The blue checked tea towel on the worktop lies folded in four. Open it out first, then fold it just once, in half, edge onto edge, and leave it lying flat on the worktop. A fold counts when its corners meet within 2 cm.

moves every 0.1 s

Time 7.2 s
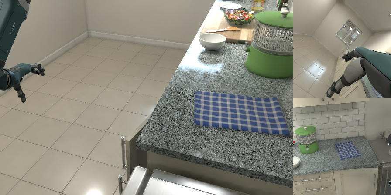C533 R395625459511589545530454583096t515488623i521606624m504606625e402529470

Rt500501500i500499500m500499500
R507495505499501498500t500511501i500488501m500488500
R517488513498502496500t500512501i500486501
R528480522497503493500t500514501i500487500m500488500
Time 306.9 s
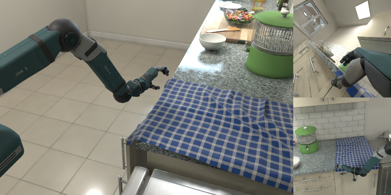C533 R515653520559560554544420541057t515511624i521583625m504583625e436572444

R507502500
R513503499500501500500
R515503499500502500500
R514502499
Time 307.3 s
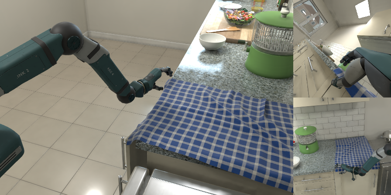C533 R519654520560560552545420540057t515511624i521583625m504583625e438574443

R513500500500501500500
R512499499500501500500
R507497499
R503495500
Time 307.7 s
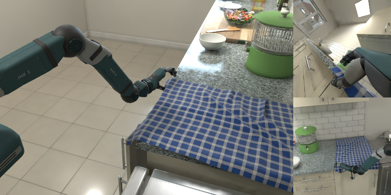C533 R523654520561560552546420539057t515511624i521583625m504583625e439576443

R499493502
R497493502
R496493502
R496492501
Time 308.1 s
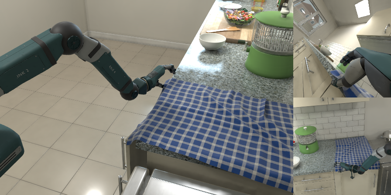C533 R522651521561560552545420540057t515511624i521583625m504583625e438574443

R496492500500500500500
R497492500
hold
R500498500500500500500
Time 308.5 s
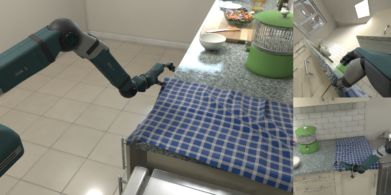C533 R521648521560560552545420540057t515511624i521583625m504583625e437571442

R500500500
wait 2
Rt500501500i500499500m500499500
Rt500505500i500495500m500495500
hold
Rt500505500i500495500m500495500
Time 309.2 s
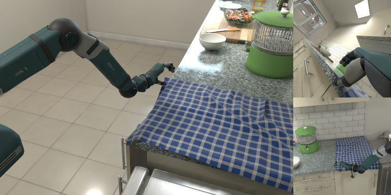C533 R521648521560560552545420540049t515515624i521579625m504579625e437571442

Rt500504500i500495500m500495500
Rt500504500i500495500m500495500
Rt500504500i500495500m500495500
Rt500504500i500495500m500495500
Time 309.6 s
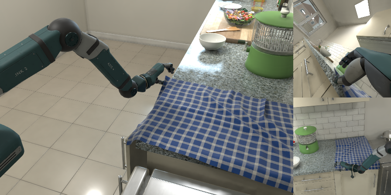C533 R521648521560560552545420540038t515519624i521573625m504573625e437571442

Rt500504500i500495500m500495500
Rt500504500i500495500m500495500
Rt500504500i500495500m500495500
Rt500505500i500495500m500495500
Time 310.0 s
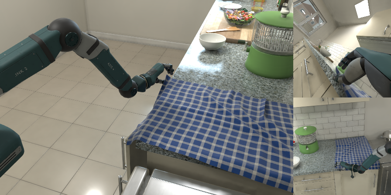C533 R521648521560560552545420540028t516524625i521566625m504567625e437571442

Rt500505500i500495500m500495500
Rt500505500i500495500m500495500
Rt500505500i500495500m500495500
Rt499505500i500495500m500495500
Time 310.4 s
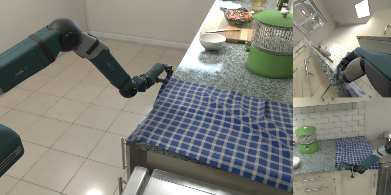C533 R521648521560560552545420540016t516530625i521560625m504560626e437571442

Rt499505500i500495500m500495500
Rt500505500i500495500m500495500
Rt500505500i500495500m500495500
Rt500505500i500494500m500494500
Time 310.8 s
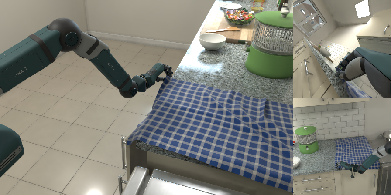C533 R521648521560560552545420540004t515536625i521554626m504554626e437571442

Rt500505500i500494500m500494500
Rt500506500i500494499m500494500
Rt500506499i500494498m500495499
Rt500507499i500497499m500498499
Rt501509497i499494498m500496498
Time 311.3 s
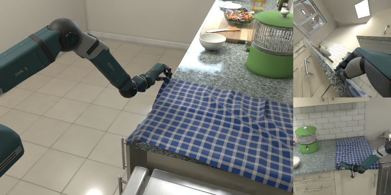C533 R521648521560560552545420540000t515537626i522552626m504551627e437571442

Rt501513496i499491497m500495497
Rt501514496m500494497
hold
Ri498491497
Rt501515495m501493497
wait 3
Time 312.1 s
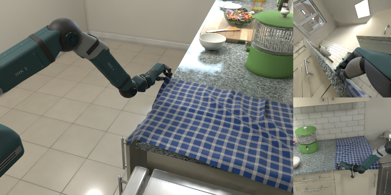C533 R521648521560560552545420540000t515537626i521550626m504550627e437571442

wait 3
R502496499499500502500t501519494i499488496m501492496
R504492497499501504500t503531487i497480491m501488494
R505489496499501505500t505543476i496472484m501483490
R505490496499501506500t506546474i495472484m502482489
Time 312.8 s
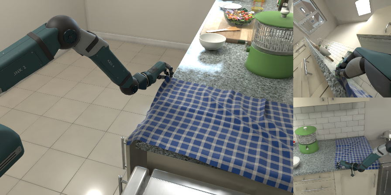C533 R522646520558563551549423540000t516538626i522548625m503550627e437568441

R504491496498501506500i495473484
R504491496498501505500
R502494498
R501497500500500501500
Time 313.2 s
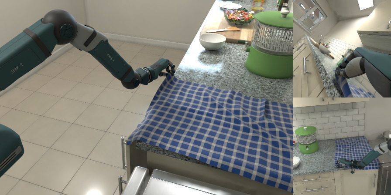C533 R524643518555568549554427541000t516539625i522548625m503549627e436564439

hold
hold
hold
hold
R491498505501499502500
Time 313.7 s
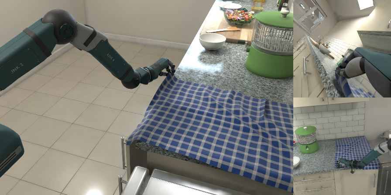C533 R524643519554568549555427541000t516539625i522548625m503549627e436564439

R481497509503498504500
R474495512504497504500
R473495512503497504500
R473494512503497505500
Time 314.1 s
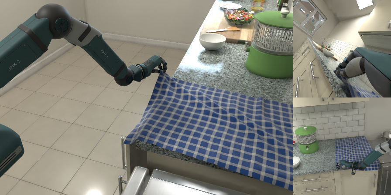C533 R513641523548569555557428540000t516539625i522548625m503549627e432561440

R473493512504497505500
R473494510504497505500
R473495509504497506500
R474495509504497506500
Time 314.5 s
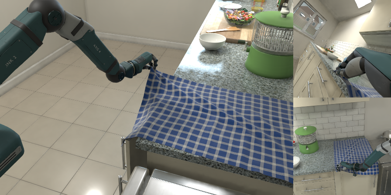C533 R502639527540569560561431538000t516539625i522548625m503549627e428556441

R473496510504497505500
R475496510504497505500
R477496509504497505500
R486496506
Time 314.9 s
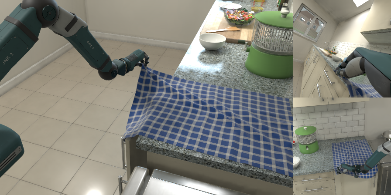C533 R493637531534568565564433537000t516539625i522548625m503549627e423553442

R494499503
R499500501500500501500
hold
hold
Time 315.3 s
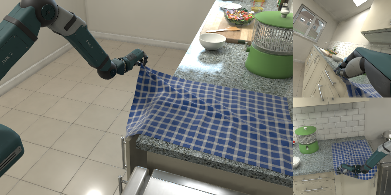C533 R492637531533568566564433537000t516539625i522548625m503549627e423553442

hold
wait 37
R506497494502502504500
R513494488505504507500
R517492483506506509500
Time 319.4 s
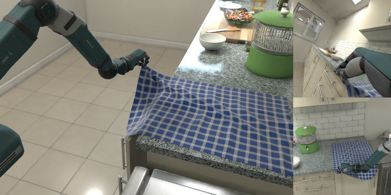C533 R494636529531567567569435533000t516539625i522548625m504549626e423552441

R519492483507506510500
R521491483507507510500
R523491483507507510500
R523491483507507510500
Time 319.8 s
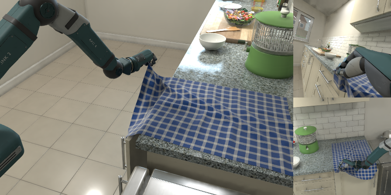C533 R502632523528565571580443521000t516539625i522548625m504548626e425550437

R522491482508507509500
R521492482508507509500
R521492482508507509500
R522492482508507509500
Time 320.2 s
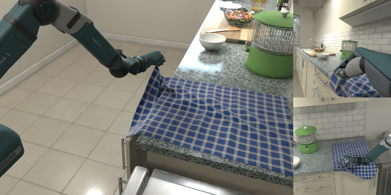C533 R511629516527560575588453507000t516539625i522548625m504548626e427548433

R522492482508507509500
R523492482508507509500
R523492482508507509500
R523492482508507508500
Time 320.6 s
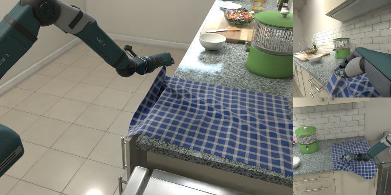C533 R519625509527555579593464493000t516539625i522548625m504547626e429548429

R523491482508507508500
R524493482509507508500
R526494482509508508500
R529496483509508508500
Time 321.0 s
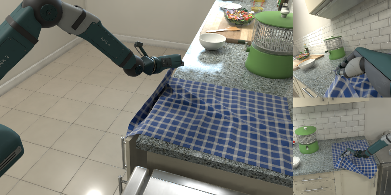C533 R529622503529548583595477480000t517539625i522548625m504547625e432548426

R530496483509508507500
R530496483509508507500
R529496483510508507500
R530497483510508507500
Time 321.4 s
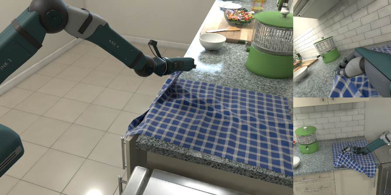C533 R541620497533540585594490468000t516540625i522549625m504547625e436551424

R532498483510508506500
R533497483510508506500
R532497484510507506500
R531498484509507506500
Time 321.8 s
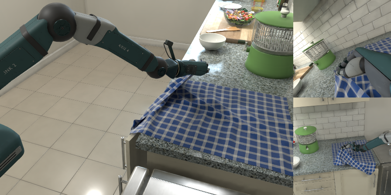C533 R554619491538531587591504458000t516540625i522549625m504547625e441557423

R532499484510507506500
R533502486510507506500
R533504491509506506500i495471483
R533506493508506505500
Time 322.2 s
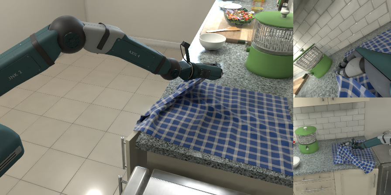C533 R567619487544523587586518452000t516540625i522549625m504547625e447565422

R531508493507505504500
R528510495506504503500
R523510498505503503500
R513507499503502502500
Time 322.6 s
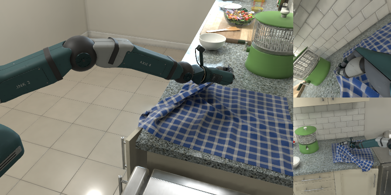C533 R579623486547519586582527449000t516540625i522549625m504547625e453579422

R505503498
hold
hold
hold
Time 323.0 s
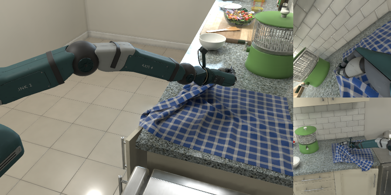C533 R580623485548518586581528449000t516540625i522549625m504547625e453581422

hold
R500499499
hold
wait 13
R501508501500500502500
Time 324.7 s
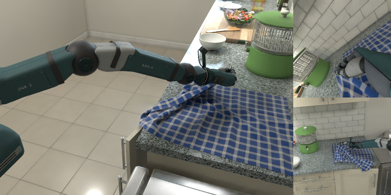C533 R580623485548518586581528449000t516540625i522549625m504547625e453581422

R501517503500500504500
R501523504499500505500
R500523504499500505500
R500522504499500505500
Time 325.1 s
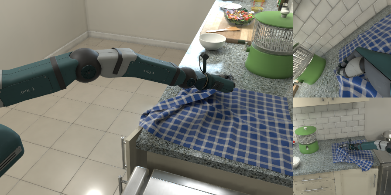C533 R580632487547522586579532448000t516540625i522549625m504547625e454587423

R500521504499500504500
R500520503498500504500
R500518503498500504500
R499516504498500504500
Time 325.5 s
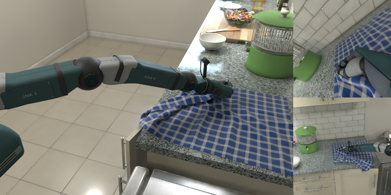C533 R580640488545527585578536448000t516540625i522549625m504547625e455594424

R498515504499500503500
R498510502499500502500
hold
R500500500
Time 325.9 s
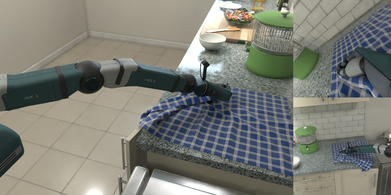C533 R580644489544529585577537448000t516540625i522549625m504547625e455597425

hold
hold
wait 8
R501497498t504538479i496476487m501490493
R502495496t501516492i498494496m500504498
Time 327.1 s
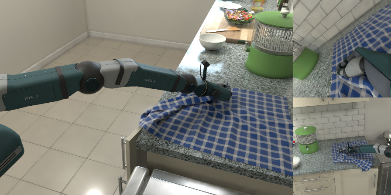C533 R580643489544529585577537448000t516540625i522549625m504547625e455597425

R505494491500501499500t499493498i499514501m500517500
R508493486499501498500t499485499i500519500m499521501
R507487482497501497500t500483500i500520499m500519501
R503479481494499497500t500488501i500511500m500509501
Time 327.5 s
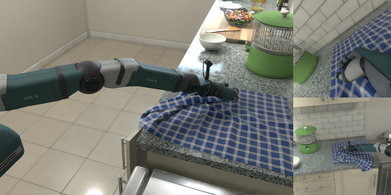C533 R582640484545529584577534446023t515528624i521566625m504567625e456595423

R496471484491497496500t500496501i500503500m500502500
R490467488489496496500m500499500
R482468490488494496500t500501500i500498500
R476473489486493496500m500499500
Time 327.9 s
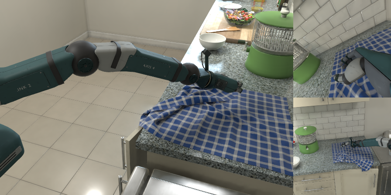C533 R579628478543538582582522447030t515524625i521569625m504569625e453577420

R470481488484492496500
R467487488483492497500
R465491489483491497500
R465492490483491497500
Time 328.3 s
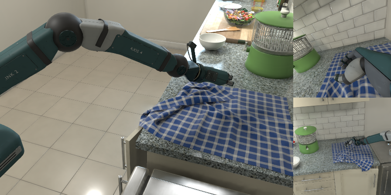C533 R566623472537554576588505453029t515525624i521569625m504569625e445558416

R464492491483491497500
R463491492484490497500
R464491492484490497500
R465491492484490497500
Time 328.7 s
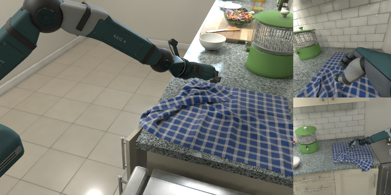C533 R551620468531568566593491465029t515525624i521569625m504569625e436545413

R465491492483490498500
R465491491483489498500
R465493492484489497500
R466495493485489497500
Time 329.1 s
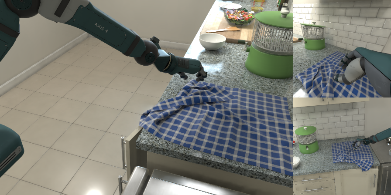C533 R537617463526581553597481482029t515525624i521569625m504569625e426535409

R468498495485489498500
R471500496486490498500
R474502497487490498500
R476503497488491498500
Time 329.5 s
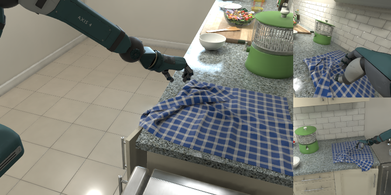C533 R524617460523589540597475501029t515525624i521569625m504569625e418529407

R479504497489491498500
R481506497490492498500
R483507499490492498500
R483507500490491498500
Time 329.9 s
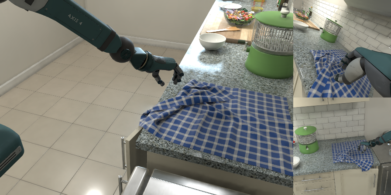C533 R516619458522593529595473516029t515525624i521569625m504569625e413527406

R483508500491492498500
R484509499491492498500
R484509498491492497500
R483509498491491498500
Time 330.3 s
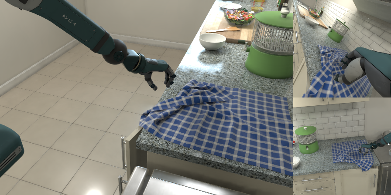C533 R510622457522596519591473531029t515525624i521569625m504569625e411526405

R484509499491492498500
R487508500493493498500
R492505500496496499500
hold
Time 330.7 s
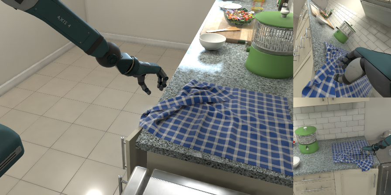C533 R505626456524596512587474542029t515525624i521569625m504569625e409525405

hold
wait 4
R500500501
hold
hold
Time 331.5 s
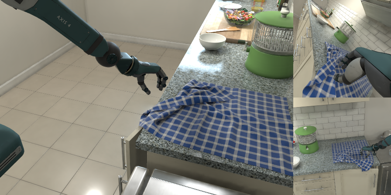C533 R504626457523597511587474542029t515525624i521569625m504569625e409525405

hold
R492504499504501498500
R485509499508503496500
R480512499511504495500
R480513499512504495500
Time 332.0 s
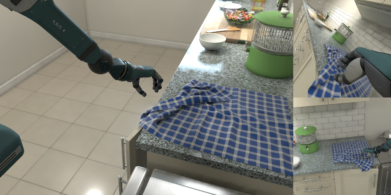C533 R500628456528594519587467536029t515525624i521569625m504569625e408525405

R479514500513504495500
R478514500513503495500
R478514501512503495500
R480514501512502496500
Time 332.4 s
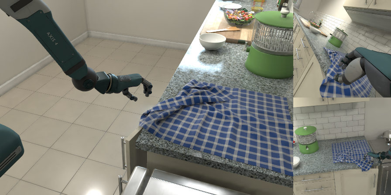C533 R491633457536587534585455525029t515525624i521568625m504569625e410526407

R484516501511502497500
R488517500511502497500
R491518500510502498500
R492518500509502498500
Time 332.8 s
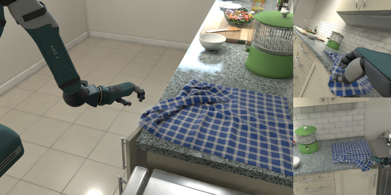C533 R486640457541579546584448515029t515525624i521568625m504569625e417531412

R493518500509501498500
R493518500509501498500
R494518501509501498500
R495516500508501498500
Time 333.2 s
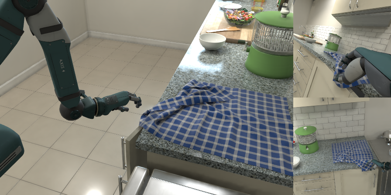C533 R483647457544572554583445507029t515525624i521568625m504569625e427539418

R497510500505501499500
hold
hold
hold
